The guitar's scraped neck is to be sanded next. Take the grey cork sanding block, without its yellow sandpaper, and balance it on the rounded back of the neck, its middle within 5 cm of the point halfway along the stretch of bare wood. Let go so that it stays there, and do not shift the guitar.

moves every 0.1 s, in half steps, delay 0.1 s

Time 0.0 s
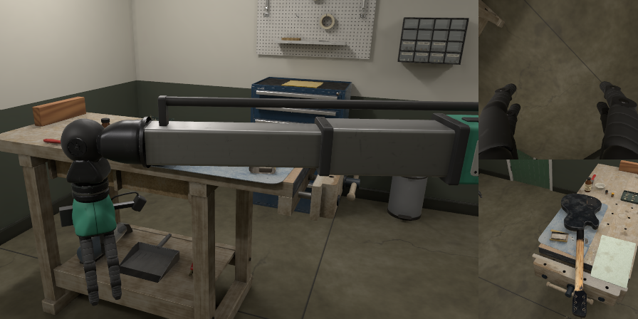C519 R439606409500600498541498409126t518426647i518574647m482574647r482426647e463544408

hold
R507500515
R519500540500502500500
R531500567500506500500
R539500585500508500500
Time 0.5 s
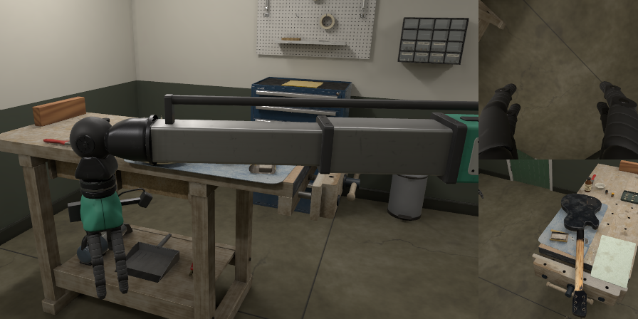C519 R442606415500600498540498408126t518426647i518574647m482574647r482426647e465544411

R545500594500506500500
R546500596500506500500
R546500596500508500500
R546500596500508500500
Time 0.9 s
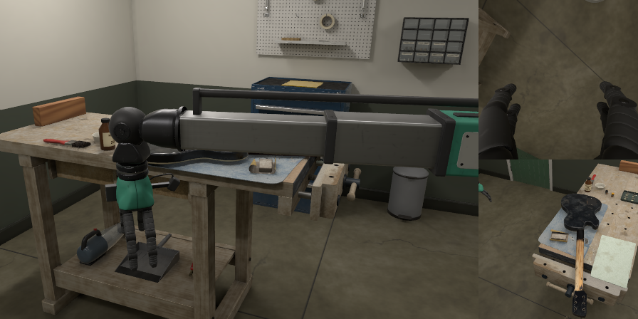C519 R451606435500600497535498406126t518426647i518574647m482574647r482426647e474544429

R546500596502506500500
R546500596502506500500
R544500596500508498500
R544500598500508498500
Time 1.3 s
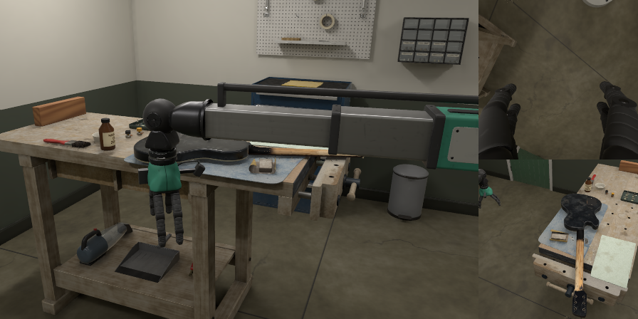C519 R462606457499600497530498405126t518426647i518574647m482574647r482426647e484544448

R544500598500506500500
R544500598502508500500
R544500598502508500500
R544500596500506500500
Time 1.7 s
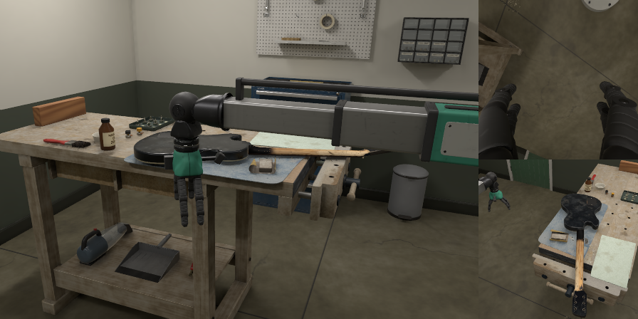C519 R472606479499600498524498403126t518426647i518574647m482574647r482426647e493544467

R546500596500506500500
R546500598502508500500
R544500596502508500500
R544500596500508498500
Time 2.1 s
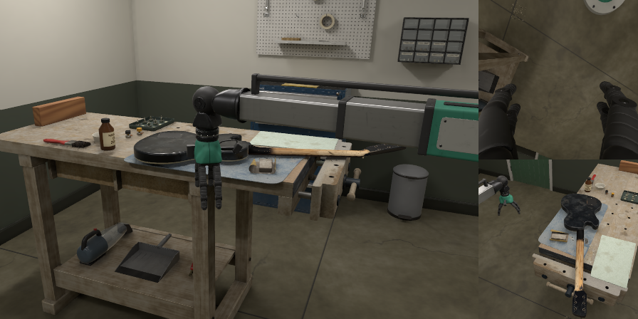C519 R482606501499600498519498402126t518426647i518574647m482574647r482426647e503544487

R546500596500506498500
R544500596500506500500
R544500596502508500500
R546500596502508500500
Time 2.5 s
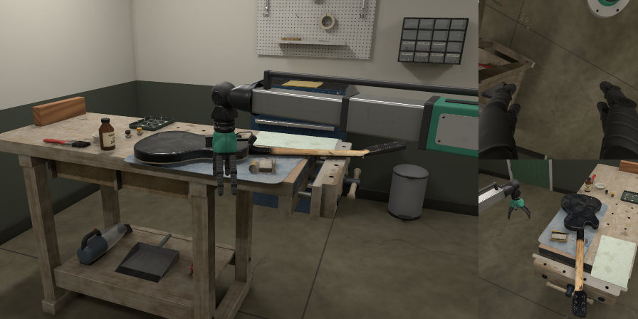C519 R492606522499600497514497401126t518426647i518574647m482574647r482426647e511544506

R546500596500506500500
R546500598500506500500
R544500598500508498500
R544500596502508498500
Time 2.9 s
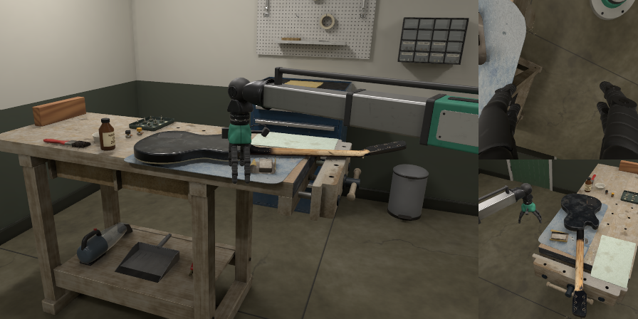C519 R503606544499600497508497400126t518426647i518574647m482574647r482426647e520544525

R544500596502508500500
R546500596500506500500
R546500596500506500500
R545500594502508500500
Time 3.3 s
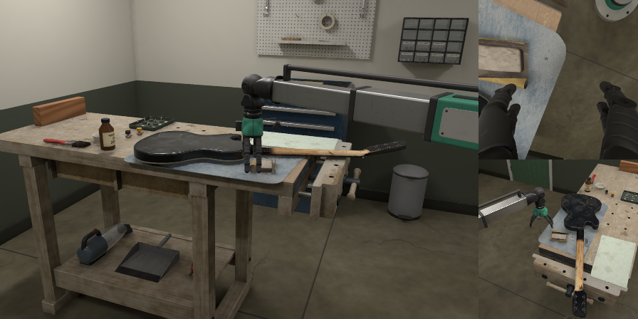C519 R514606568499600497502497400126t518426647i518574647m482574647r482426647e531544550

R545500594502508500500
R545500594500506500500
R540500581500506500500
R531500563
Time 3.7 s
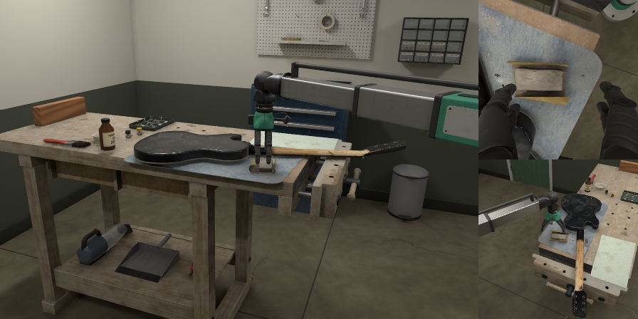C519 R524606588498600497497497400126t518426647i518574647m482574647r482426647e539544569

R521500542500504498500
R510500523
R503500510
hold
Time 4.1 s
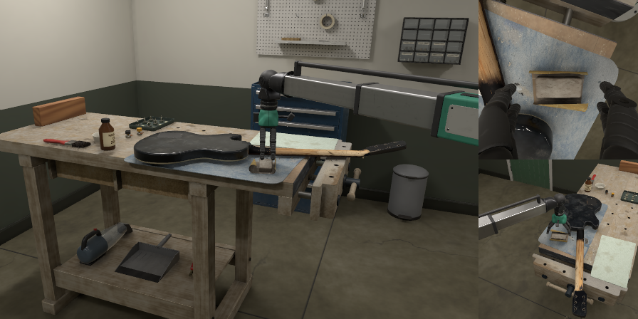C519 R527606595499600497495497400126t518426647i518574647m482574647r482426647e541544575

hold
R500500500
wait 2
R496500498500504500500
R494500496500508500500
R494500496500506500500
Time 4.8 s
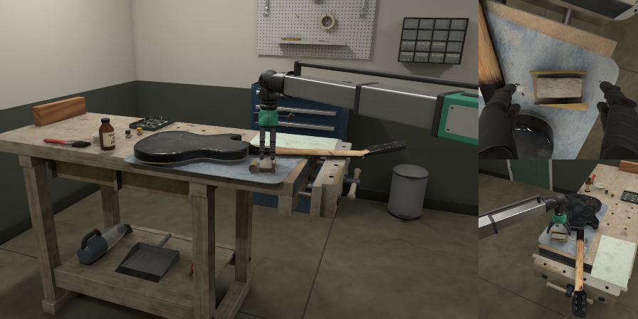C519 R526606594499600498492497400126t518426647i518574647m482574647r482426647e540544574

R496500498500504500500
hold
hold
hold
R500504500
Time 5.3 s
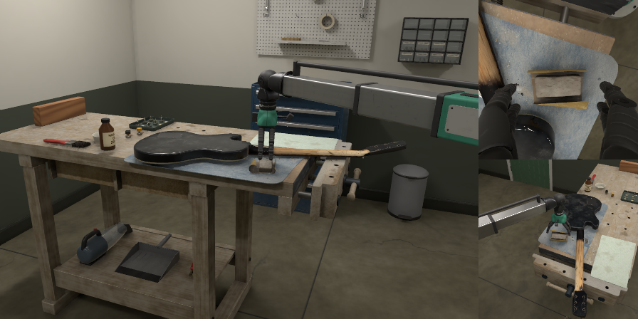C519 R526606594499600498490498401126t518426647i518574647m482574647r482426647e540544574

R500518500e502518498
R500536500e502534498
R500546500e502544498
R500548500e502544498
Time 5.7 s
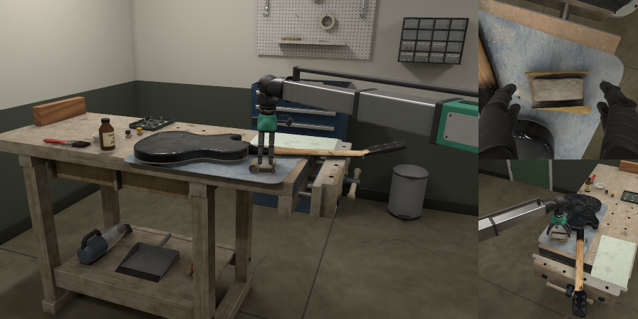C519 R526611594499600498490497401126t518426647i518574647m482574647r482426647e540548574

R500544500e500542498
R500532500e500532498
hold
hold
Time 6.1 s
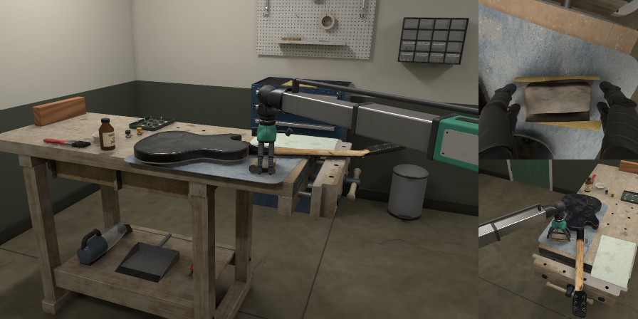C519 R526619594499600498490498401126t518426647i518574647m482574647r482426647e540558574

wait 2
Rt500501500i500499500m500499500r500501500
Rt500505500i500495500m500495500r500505500
hold
Rt500504500i500496500m500496500r500504500
Rt500503500i500496500m500496500r500504500
Rt500503500i500496500m500496500r500504500
Rt500503500i500496500m500496500r500504500
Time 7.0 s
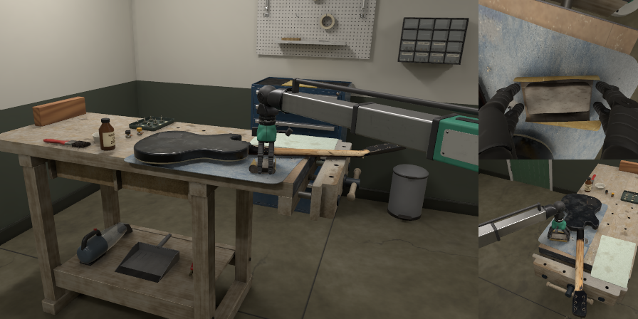C519 R526619594499600498490498401116t518433647i518566647m482566647r482434647e540557574

Rt500503500i500496500m500496500r500504500
Rt500503500i500496500m500496500r500504500
Rt500503500i500496500m500496500r500504500
Rt500503500i500496500m500496500r500504500
Rt500503500i500496500m500496500r500504500
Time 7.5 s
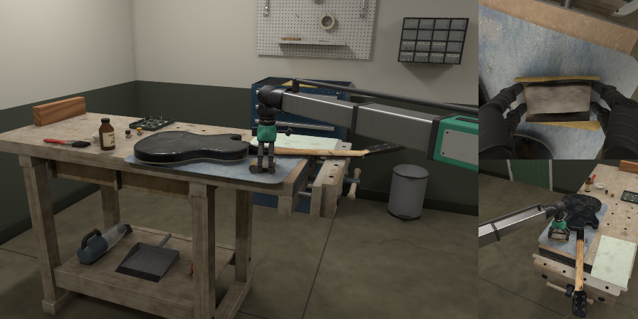C519 R526619594499600498490498401106t518438647i518560647m482560647r482440647e540557574

Rt500503500i500496500m500496500r500504500
Rt500503500i500496500m500496500r500504500
Rt500503500i500496500m500501500r500499500
Rt500503500i500501500
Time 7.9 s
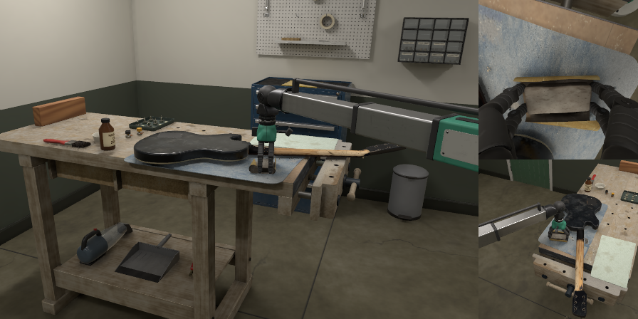C519 R526619594499600498490498401099t518442647i518557647m482557647r482442647e540557574

Rt500504500
Rt500502500i500495500m500495500r500506500
Rt500505501i500487501m500488501r500512501
Rt500508501i500482501m500483501r500516501
Rm500485501
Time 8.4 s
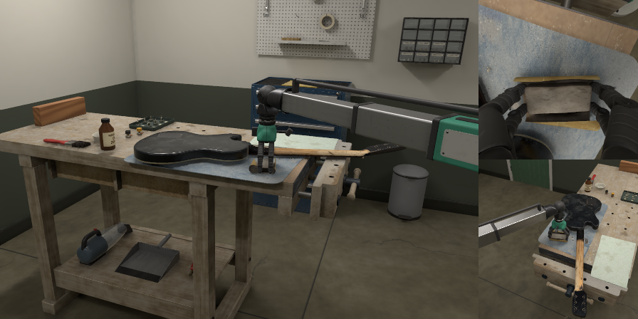C519 R526619594499600498490498401096t518443647i518556647m482557647r482443647e540557574

Ri500485500
R500494500t500509500m500487500
R500480500e502480498
R500464500e502466498
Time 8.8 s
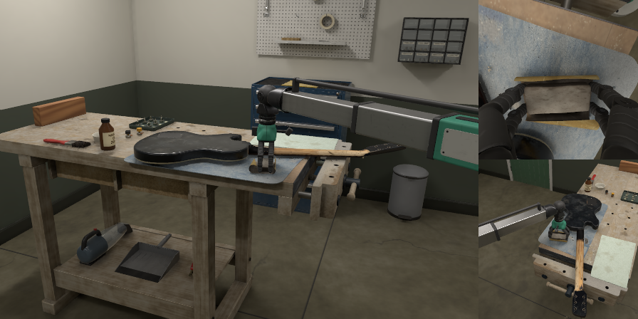C519 R526617594499600498490497401095t518444647i518554647m482555647r482443647e540556574

R500456500e502458498
R500458500e500458498
R500468500e500468498
R500484500
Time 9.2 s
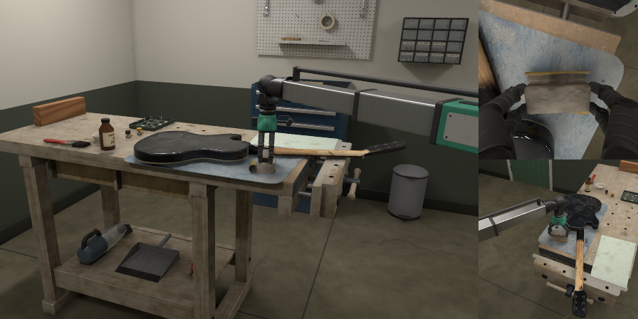C519 R526608594499600498490498401095t518444647i518555647m482555647r482443647e540547574

hold
hold
hold
hold
R523500516
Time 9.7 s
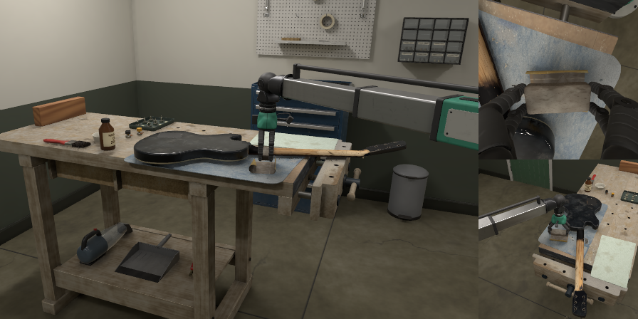C519 R526608594499600498490497401095t518444647i518555647m482555647r482443647e540546574

R549500534500498500500
R570500548500496502500
R582500555500496500500
R589500561500496500500
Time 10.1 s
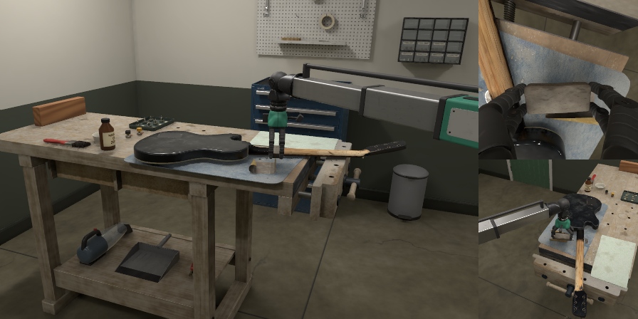C519 R538608602499600497492497400095t518444647i518555647m482555647r482443647e549546580

R591500562502496500500
R591500562
R589500561500496498500
R587500561
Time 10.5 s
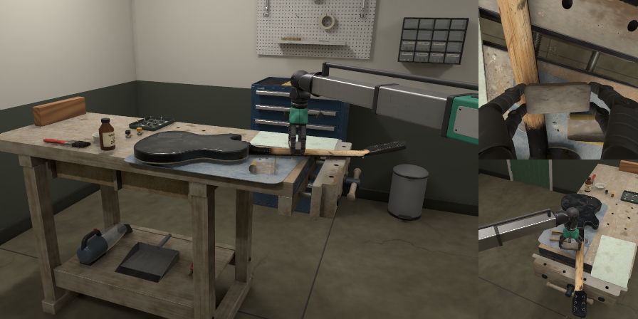C519 R558608616499600498495498400095t518444647i518554647m482555647r482443647e567546592

R584500557500496500500
R570500548
R553500536
R532500523
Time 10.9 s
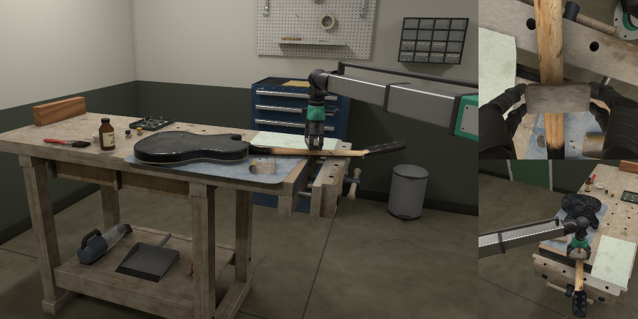C519 R575608628499600498497498400095t518444647i518554647m482555647r482443647e583546604

R517500509500498498500
R508500503
hold
hold
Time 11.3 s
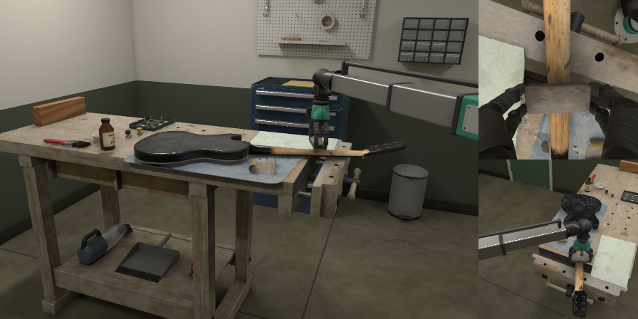C519 R579608630499600498498498400095t518444647i518554647m482555647r482443647e587546606

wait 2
R500500498500502500500
hold
R500500498500502502500
hold
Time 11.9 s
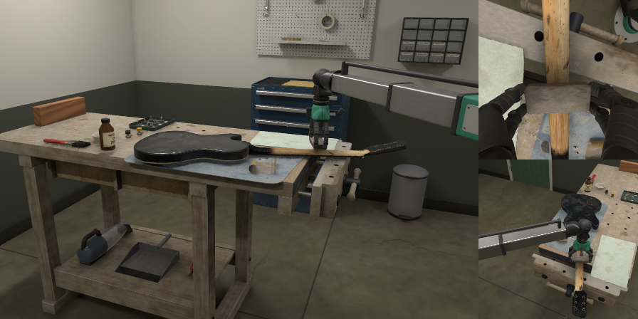C519 R579608629499600498497498400095t518444647i518554647m482555647r482443647e587546606

hold
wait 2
R500502500
R500504500
R500504500
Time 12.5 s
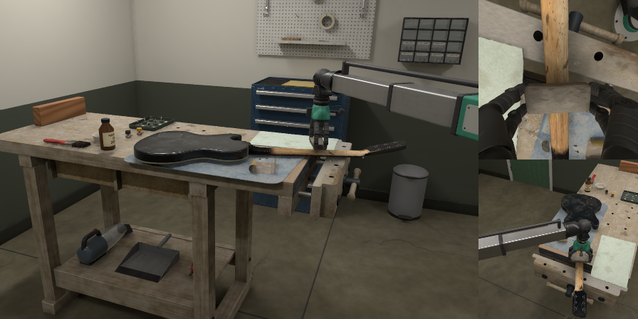C519 R579608629499600498497498400095t518444647i518554647m482555647r482443647e587547606

R500506500
R500508500
R500508500
R500508500
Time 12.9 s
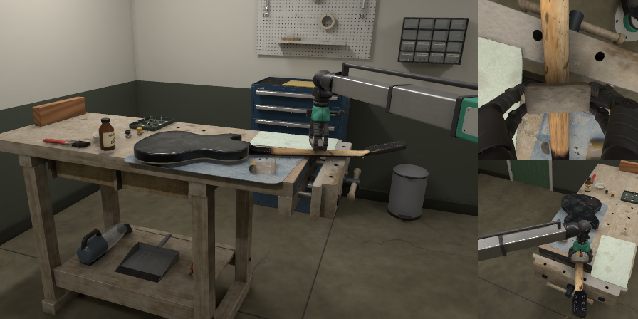C519 R579610629499600498497498400095t518444647i518554647m482555647r482443647e587548606

R500508500
R500510500
R500510500
R500508500
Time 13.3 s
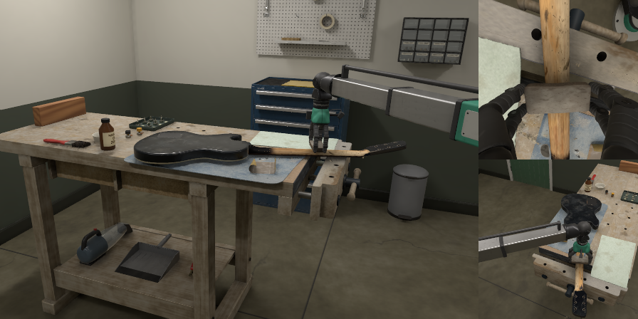C519 R579611629499600498497498400095t518444647i518554647m482555647r482443647e587550606

R500508500
R500500500
hold
hold
